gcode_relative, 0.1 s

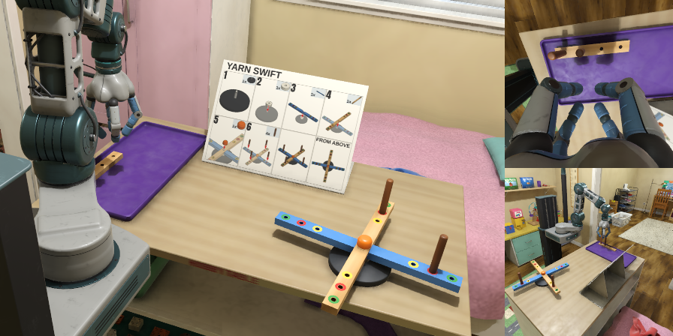R 468 168 164, 0 -1 -100, 62 -78 1, 36, tips 0 -28 157, 27 0 157, 0 27 157, -27 0 158. Base. Camera -529 -485 773, 82 24 -51, 32 -95 7

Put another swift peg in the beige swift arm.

G91 G1 X-1.7 Y15.9 Z-4.2 A0.1 B0.1 C1.2 S35.6
